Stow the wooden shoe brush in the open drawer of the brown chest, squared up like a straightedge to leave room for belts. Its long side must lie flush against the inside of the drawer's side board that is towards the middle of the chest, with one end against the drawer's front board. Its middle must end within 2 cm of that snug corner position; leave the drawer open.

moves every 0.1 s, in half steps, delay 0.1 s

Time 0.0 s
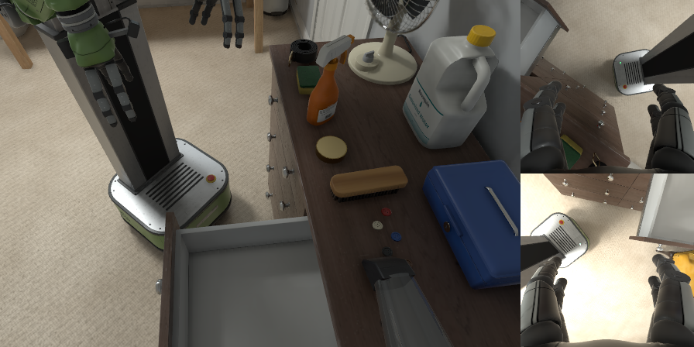C553 R436617383514599493530489405126t518426647i518574647m482574647r482426647e377591433 L479616446474593473435503576126t518574647i518426647m482426647r482574647e440587508

hold
R506500498496492500500t500506500i500494500m500494500r500506500
R518500491488480502500t500512500i500489500m500489500r500511500
R531502487478464505500t500511500i500489500m500489500r500511500
R543504482472454507500t500509499i500489499m500490499r500511499
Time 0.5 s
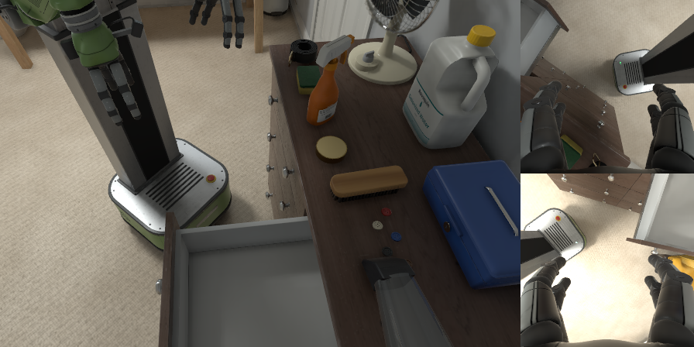C553 R438617382513599489538485409114t518435647i518565647m482565647r482435647e377592432 L479617446474593473435503576126t518574647i518426647m482426647r482574647e440587508

R553504478466446507500t500506500i500496500m500496500r500504500
R561506476460440510500t500505500i500496500m500496500r500504500
R565506477456438512500t500498501i500494501m500494501r500506501
R567508479456438512500t500509502i500476501m500476501r500524501
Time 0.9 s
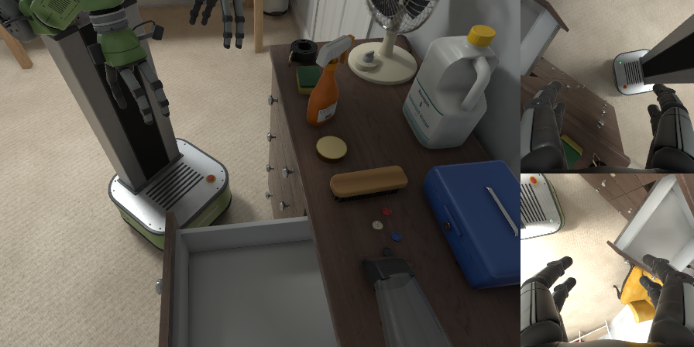C553 R450618377515594470571469437099t518443647i518558647m482559647r482442647e380596427 L479617446474593473435503576126t518574647i518426647m482426647r482574647e440587508

R567508481457440514500t500501500i500499500m500498500r500501500e512516490
R567510481455442514500t500507500i500493500m500493500r500507500e506512492
R567510481453444514500t500497499i500511499m500511499r500489499
R567512483453446516500t500498499i500507499m500507499r500493499
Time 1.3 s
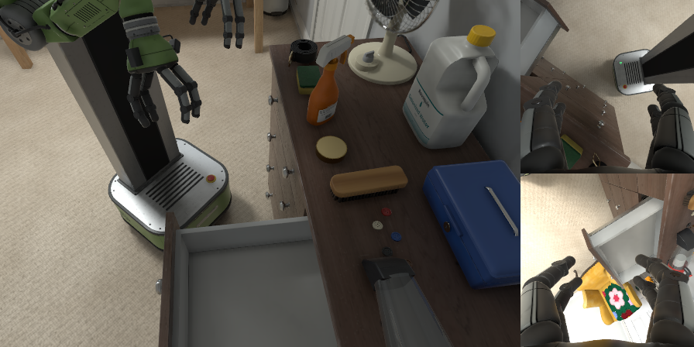C553 R464620372522584450592466482086t518447648i518548648m482548648r482452648e383599424 L479617446474593473435503576126t518574647i518426647m482426647r482574647e440587508

R567512485453448518500
R565514485451448518500
R563514485449450518500
R562512488449452518500
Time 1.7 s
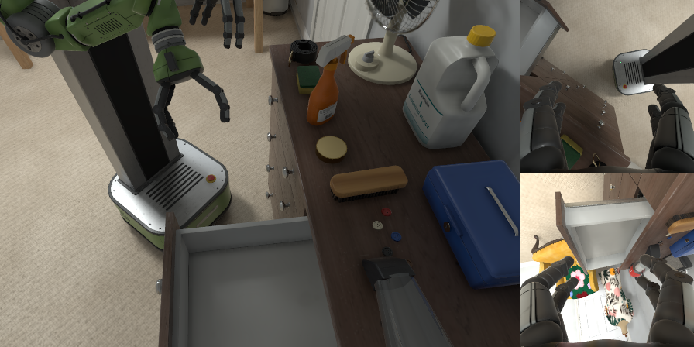C553 R478622368533567434594480527095t518444647i518555647m482555647r482445647e385602423 L479617446474593473435503576126t518574647i518426647m482426647r482574647e440587508

R560512488449454518500
R560514488447456520500
R559514486445458520500
R557512486445458522500
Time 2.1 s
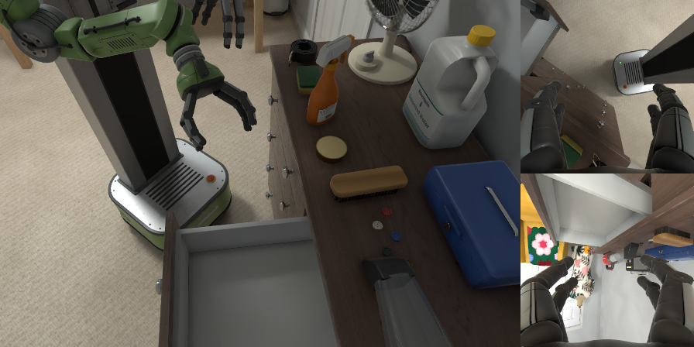C553 R492624365547547425582509557095t518444647i518556647m482555647r482444647e387606423 L479617446474593473435503576126t518574647i518426647m482426647r482574647e440587508

R555510486445458522500
R553508486443460524500
R553508486441460524500
R553506486441460524500
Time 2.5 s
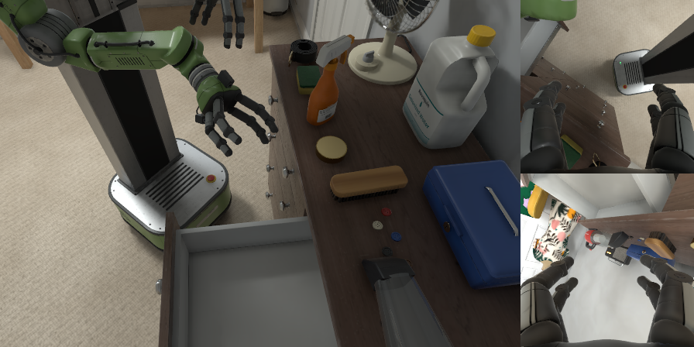C553 R504625363562527426558547566095t518444647i518556647m482555647r482444647e389608422 L479617446474593473435503576126t518574647i518426647m482426647r482574647e440587508

R553504484441462524500
R553500482441462524500
R553496480441462526500
R553494480441462526500
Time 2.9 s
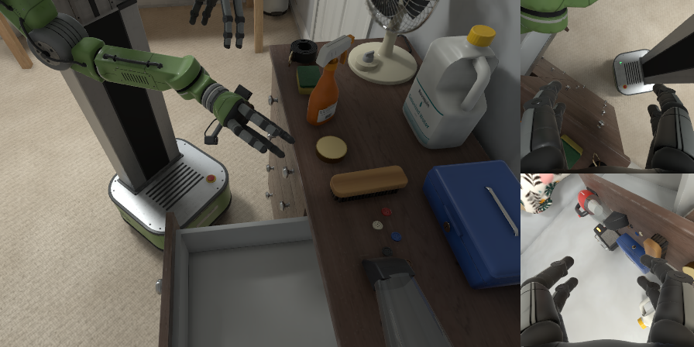C553 R517625360577511438531580551095t518444647i518556647m482555647r482444647e394610421 L479617446474593473435503576126t518574647i518426647m482426647r482574647e440587508

R553490478441462526500
R551488476443462524500
R549482476443460524500
R549480478443460526500
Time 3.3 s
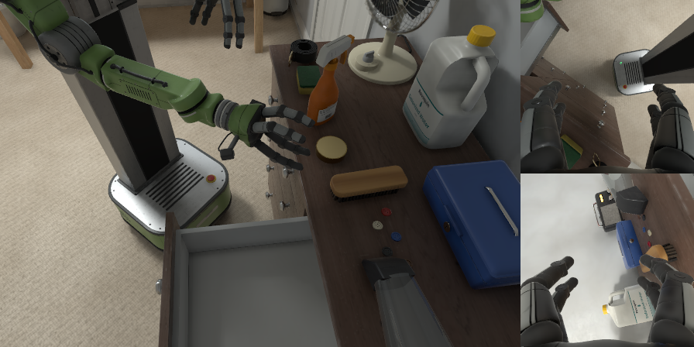C553 R529623356590504457505598518095t518444647i518556647m482555647r482444647e402609416 L479617446474593473435503576126t518574647i518426647m482426647r482574647e440587508

R547476478443462526500
R545474478443462526500
R543472480443462526500
R541468484443462526500
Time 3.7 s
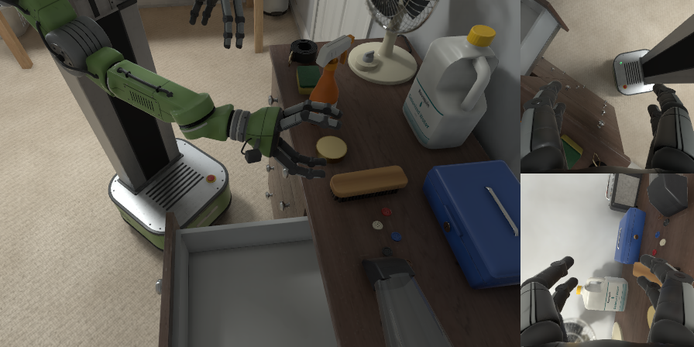C553 R540618353598508481487596476095t518444647i518556647m482555647r482444647e412604408 L479617446474593473435503576126t518574647i518426647m482426647r482574647e440587508

R542466488445462528500
R540462490445462528500
R538458492445464528500e558454452 Le500498500
R536456497447464530500
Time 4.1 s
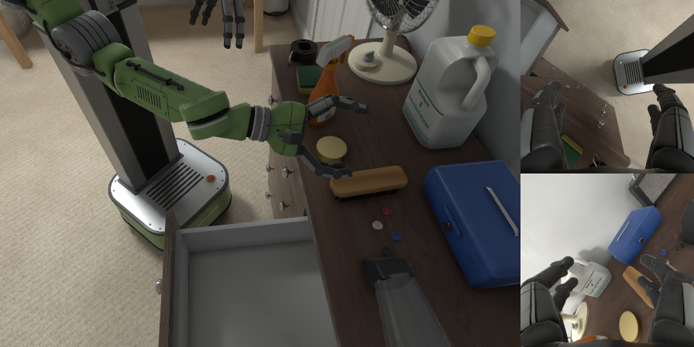C553 R548612351597524501482575437095t518444647i518556647m482555647r482444647e424595397 L479617446474593473435503576126t518574647i518426647m482426647r482574647e440587508

R534452501447464530500
R532448503449462530500
R528450507451462530500
R524446511451464530500
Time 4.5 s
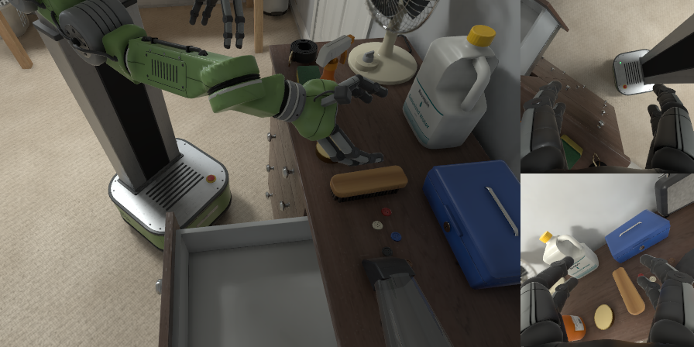C553 R555603351588546513490544410095t518444647i518556647m482555647r482444647e436583389 L479617446474593473435503576126t518574647i518426647m482426647r482574647e440586508

R519448513455466530500
R513450514461468528500
R509456514467472523500
R505462514473478519500
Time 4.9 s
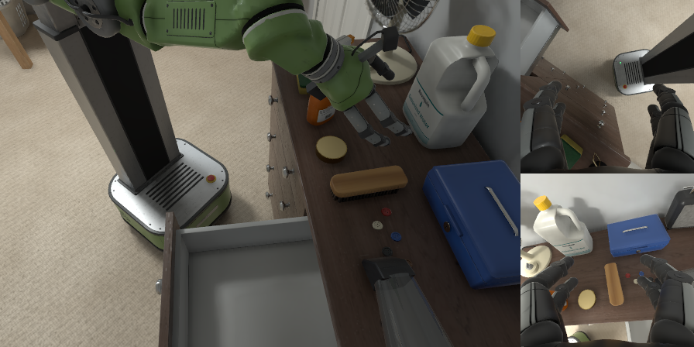C553 R559594353574566515508514401095t518444647i518556647m482555647r482444647e447567385 L479617446474593473435503576126t518574647i518426647m482426647r482574647e440586508

R500468512479482515500
R500474508484486513500
R498484506490492508500
R498492504
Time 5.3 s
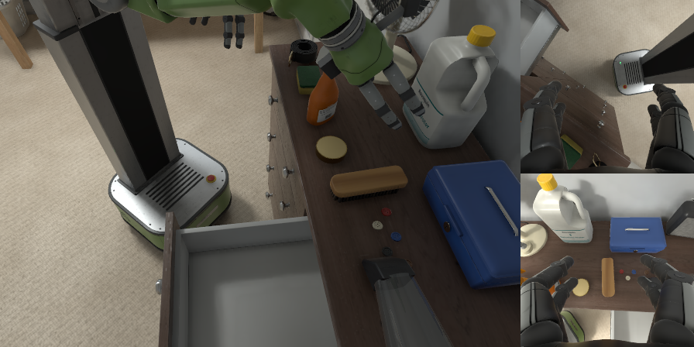C553 R560589355565575513519501402095t518444647i518556647m482555647r482444647e453557385 L479617446474593473435503576126t518574647i518426647m482426647r482574647e440586508

R496498502498500500500
hold
hold
hold
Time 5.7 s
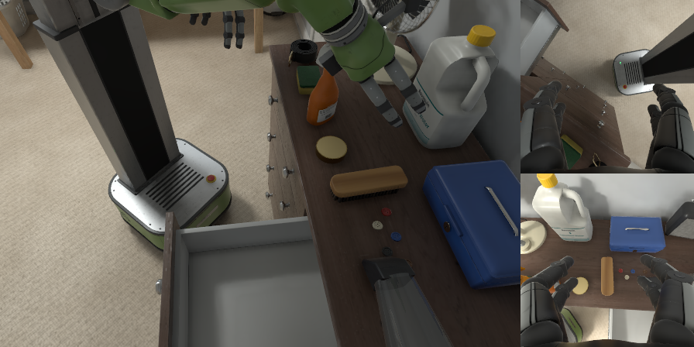C553 R559589356564576513519500402095t518444647i518556647m482555647r482444647e453556385 L479617446474593473435503576126t518574647i518426647m482426647r482574647e440586508

R498498500
hold
R498504500e504508498 L498506502
R498514502e504520498 L498516502
R496528502e502530498 L496528500
R498536502e502536498 L498536500
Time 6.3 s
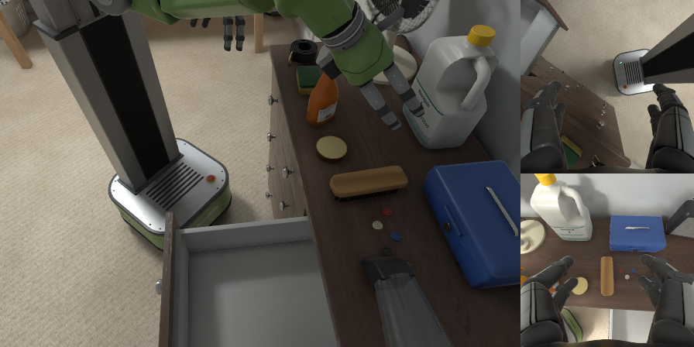C553 R560591356564576513519500402095t518444647i518556647m482555647r482444647e453558385 L479619446474593473435503576126t518574647i518426647m482426647r482574647e440588508

R496548500e502548498 L498548500e502550498
R498554500e502554498 L498556500e502558498
R498562500e502558498 L498564500e502564498
R498560502e502554498 L498560502e502560498
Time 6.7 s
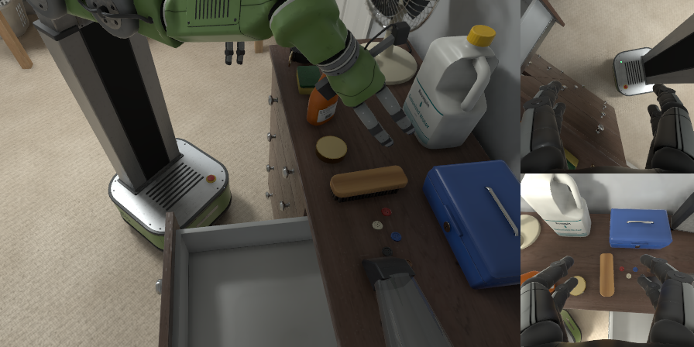C553 R560602356564576513519500402095t518444647i518556647m482555647r482444647e453567385 L479630446474593473435503576126t518574647i518426647m482426647r482574647e440598508

R496552502e500550500 L498554502e500554500
R496546502e500546498 L498546500e502548498
R496544502e502546498 L498546500e502548498
R498544500e502544498 L498544502e502546498
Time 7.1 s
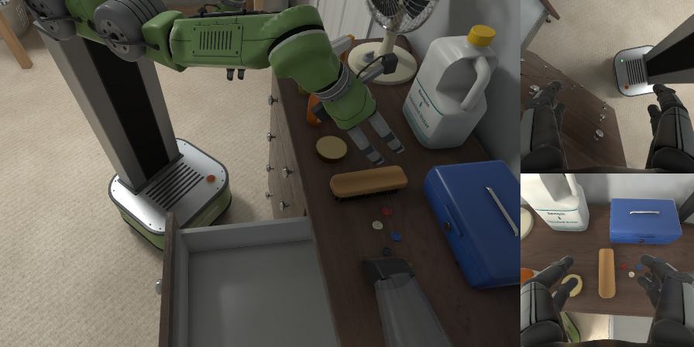C553 R560613356564576513519500402095t518444647i518556647m482555647r482444647e453578385 L479641446474593473435503576126t518574647i518426647m482426647r482574647e440609508

R498544500e502544498 L498544502e502546498
R498542500e502544498 L498544500e502546498
R498544502e502546498 L498546500e502548498
R498544502e502546498 L498546500e502548500
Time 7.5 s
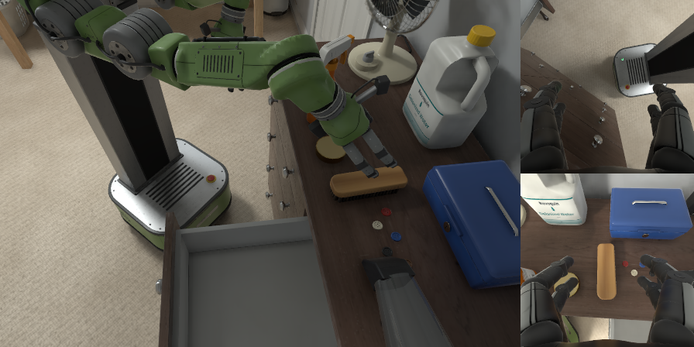C553 R560622356564576513519500402095t518444647i518556647m482555647r482444647e453588385 L479650446474593473435503576126t518574647i518426647m482426647r482574647e440619508

R498548502e502546498 L498548500e502548500
R498544500e502544498 L498546500e502546500
R496544500e502544498 L498544502e502546500
R496538500e502542498 L498540502e502542498
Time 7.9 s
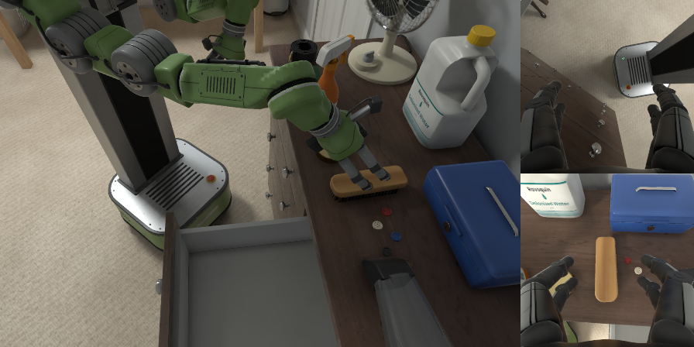C553 R560632356564576513519500402095t518444647i518556647m482555647r482444647e453598385 L479660446474593473435503576126t518574647i518426647m482426647r482574647e440629508

R496534502e502538498 L498534500e502536498
R498522502e504528496 L498524500e504528498
R498512502e504516498 Le502516498
L498504502
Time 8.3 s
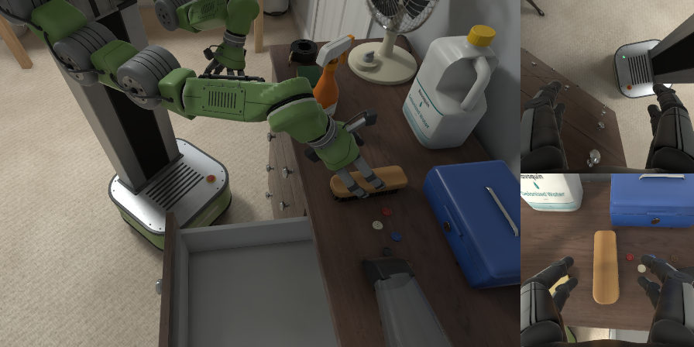C553 R560638356564575513519500402095t518444647i518556647m482555647r482444647e453606385 L479666446474593473435503576126t518574647i518426647m482426647r482574647e440636508

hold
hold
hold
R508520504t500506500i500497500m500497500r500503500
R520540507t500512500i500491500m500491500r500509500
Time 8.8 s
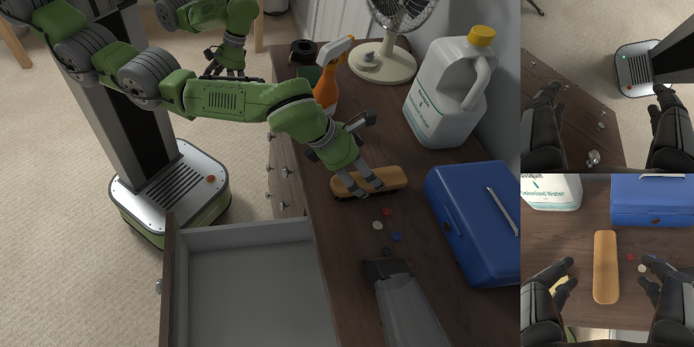C553 R560639356564575513519500402095t518444647i518556647m482555647r482444647e454607385 L479667446474593473435503576126t518574647i518426647m482426647r482574647e440637508

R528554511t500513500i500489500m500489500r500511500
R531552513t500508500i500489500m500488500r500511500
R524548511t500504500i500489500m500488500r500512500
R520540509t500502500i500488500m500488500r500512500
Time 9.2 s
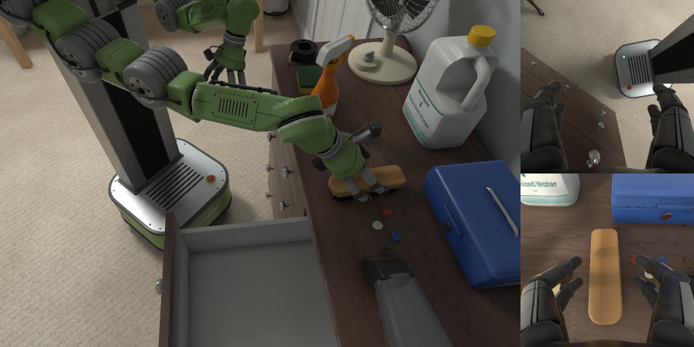C553 R565648357564576513519500402073t518457647i518546647m482545647r482454647e457606386 L479667446474593473435503576126t518574647i518426647m482426647r482574647e440637508

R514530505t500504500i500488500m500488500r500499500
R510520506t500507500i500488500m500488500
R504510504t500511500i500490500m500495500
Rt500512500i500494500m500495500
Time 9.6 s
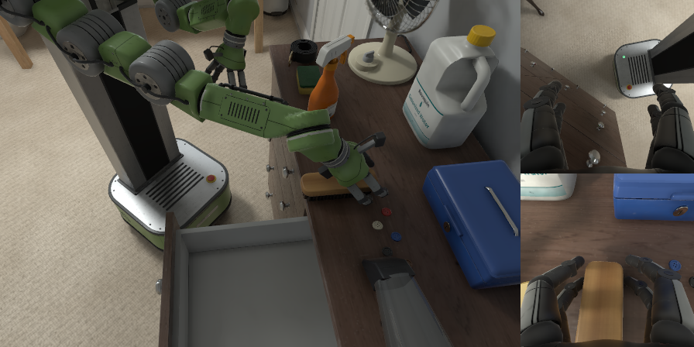C553 R569655358564576513519500402055t518461647i518532647m482532647r482459647e460603386 L479667446474593473435503576126t518574647i518426647m482426647r482574647e440637508

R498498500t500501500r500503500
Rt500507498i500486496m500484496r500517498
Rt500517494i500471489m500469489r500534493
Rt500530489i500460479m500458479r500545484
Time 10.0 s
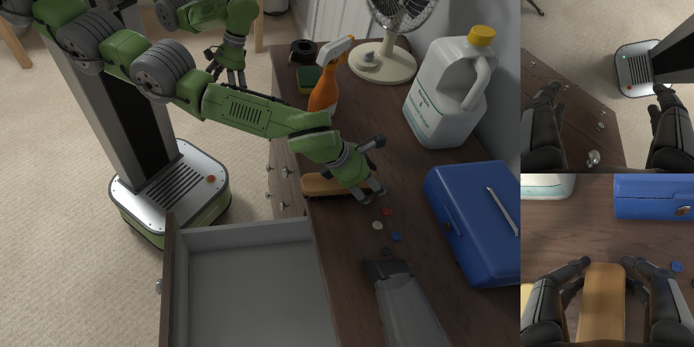C553 R569656358564576513519500402039t518469647i518524646m482526647r482460647e460603386 L479667446474593473435503576126t518574647i518426647m482426647r482574647e440637508

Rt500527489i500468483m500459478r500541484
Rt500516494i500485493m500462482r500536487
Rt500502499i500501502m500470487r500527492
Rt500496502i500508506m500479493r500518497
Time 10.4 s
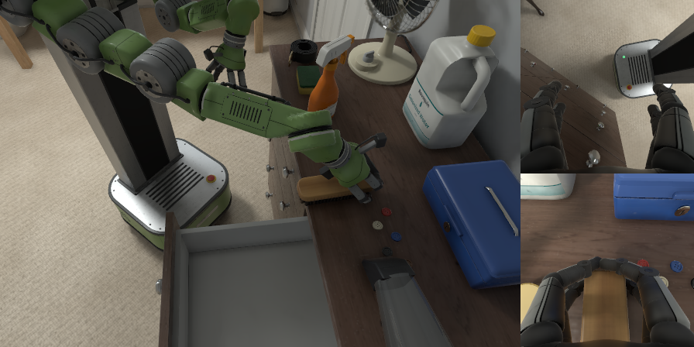C553 R569656359564576513519500402000t519487641i518497635m482523646r482468645e460602386 L479667446474593473435503576126t518574647i518426647m482426647r482574647e440637508

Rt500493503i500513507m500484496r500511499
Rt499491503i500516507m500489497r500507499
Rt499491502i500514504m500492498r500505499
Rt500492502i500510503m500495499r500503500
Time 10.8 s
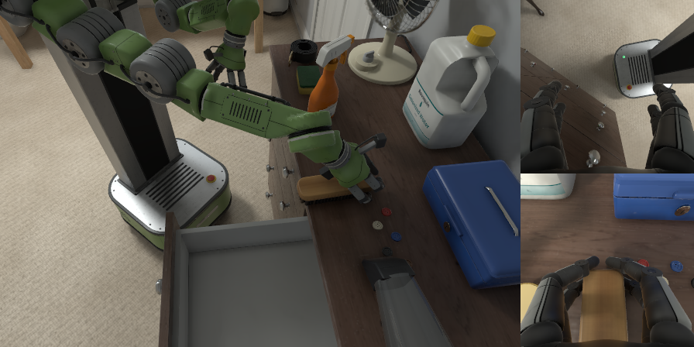C553 R569656358564576513519500402012t519480644i518508642m482523646r482466646e460603386 L479667446474593473435503576126t518574647i518426647m482426647r482574647e440637508

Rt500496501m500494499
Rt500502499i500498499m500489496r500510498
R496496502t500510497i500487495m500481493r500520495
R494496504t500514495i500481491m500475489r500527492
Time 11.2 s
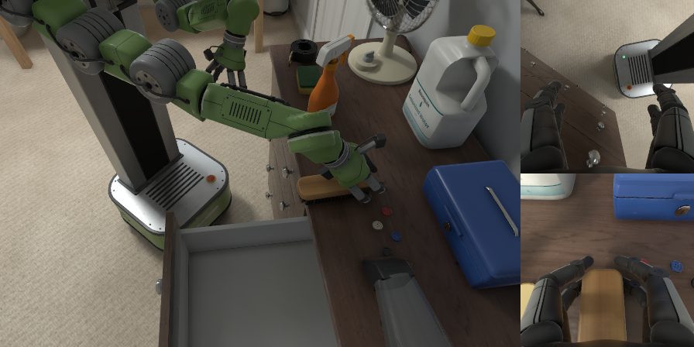C553 R569656358564576513519500402027t518474646i518517645m482522646r482464647e460603386 L479667446474593473435503576126t518574647i518426647m482426647r482574647e440637508

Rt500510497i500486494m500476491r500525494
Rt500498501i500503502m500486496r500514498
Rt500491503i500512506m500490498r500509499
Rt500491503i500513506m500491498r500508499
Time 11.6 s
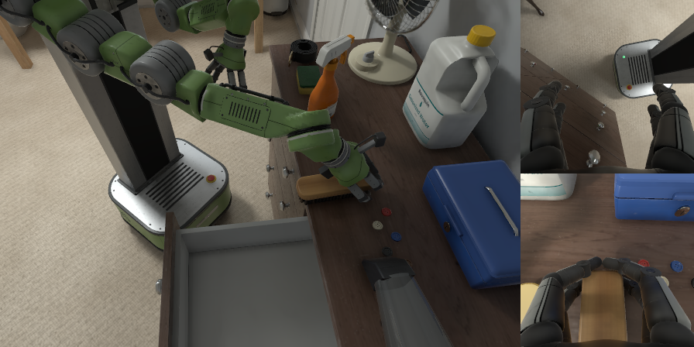C553 R569655359564575513519500402001t519485642i518502639m482522646r482465646e460604386 L479667446474593473435503576126t518574647i518426647m482426647r482574647e440637508

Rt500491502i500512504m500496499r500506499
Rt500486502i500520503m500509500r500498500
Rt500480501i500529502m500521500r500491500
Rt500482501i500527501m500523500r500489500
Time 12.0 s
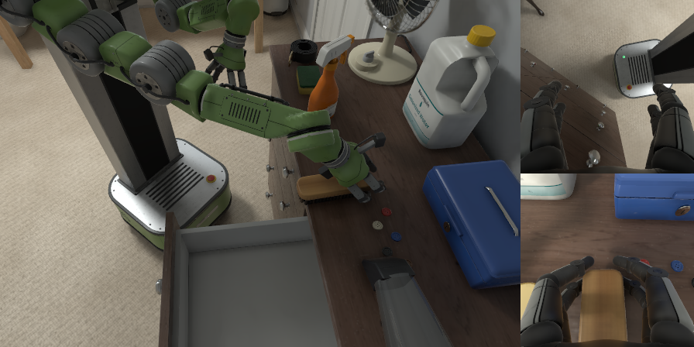C553 R569656359564576513519500402031t519472646i518519645m482524646r482464646e460604386 L479667446474593473435503576126t518574647i518426647m482426647r482574647e440637508

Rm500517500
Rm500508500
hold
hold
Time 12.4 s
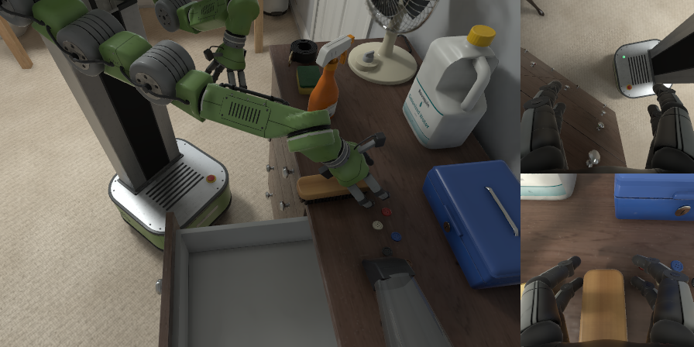C553 R569655359564575513519500402074t519454647i518544646m482545646r482454646e460604386 L479667446474593473435503576126t518574647i518426647m482426647r482574647e440637508

hold
R478494499t500504500i500497500m500496500r500504500
R460490498498500502500i500493500m500493500r500507500
R446494496t500514499i500478498m500479498r500521498
R446494494500500502500t500502500i500497500m500497500r500503500
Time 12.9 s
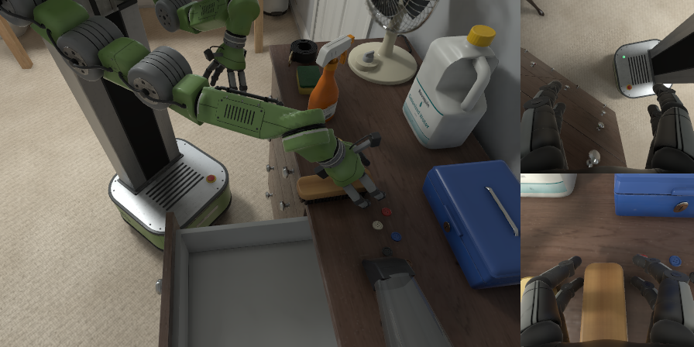C553 R565655358564576512519500402070t519457647i518543646m482543647r482457646e457609387 L479667446474593473435503576126t518574647i518426647m482426647r482574647e440637508

R450502494500502504500t500499500i500504500m500504500r500497500
R460500496t500494500i500511501r500490501
R468504499t500497500i500506500r500494500
R476502499i500502500m500502500r500498500
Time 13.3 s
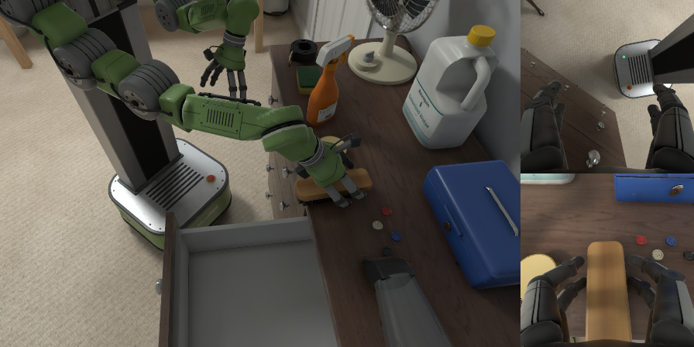C553 R556655357563577511518499402065t519459647i518540646m482540646r482460646e450616388 L479667446474593473435503576126t518574647i518426647m482426647r482574647e440637508

R486502499
R494500500500500502500
hold
hold
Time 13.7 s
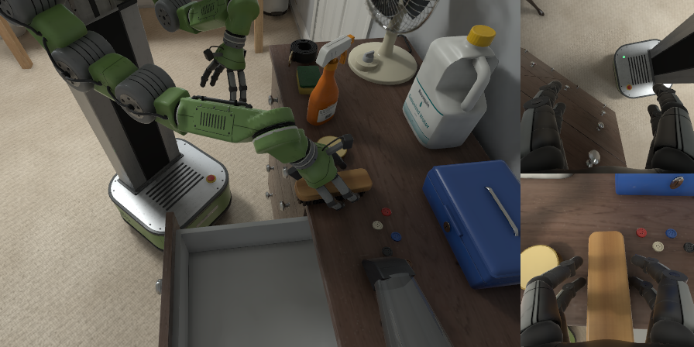C553 R553656357562577511518500402068t519458647i518542646m482542646r482458646e447618388 L479667446474593473435503576126t518574647i518426647m482426647r482574647e440637508

R498498500
hold
Rt500506500i500494500m500494500r500506500
Rt500511500i500489500m500489500r500511500
Rt500512500i500488500m500488500r500512500
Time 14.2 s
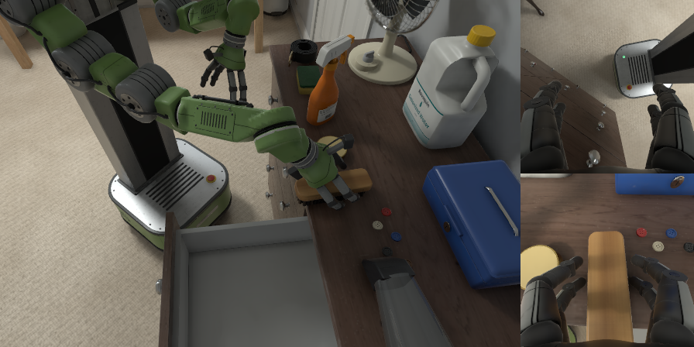C553 R553656357562578511518500402066t519459647i518541646m482541646r482459646e448618388 L479667446474593473435503576126t518574647i518426647m482426647r482574647e440637508

Rt500512500i500488500m500488500r500512500
Rt500505499i500492499m500493499r500507499
Rt500517495i500475493m500479494r500521494
Rt500528489i500460483m500464484r500534485
